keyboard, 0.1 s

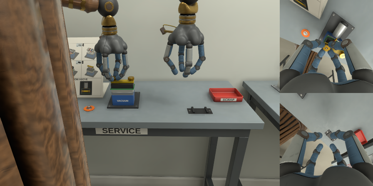R 168 287 811, 0 100 0, 100 0 3, 44, tips 0 -32 179, 32 0 179, 0 32 179, -32 0 179. L -122 329 869, 0 100 0, 31 0 95, 22, tips 0 22 178, 21 0 178, 0 -19 177, -20 0 177. Base. Camera 465, -1 43 90, 100 2 0

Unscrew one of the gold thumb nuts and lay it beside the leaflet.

L> q10 x15
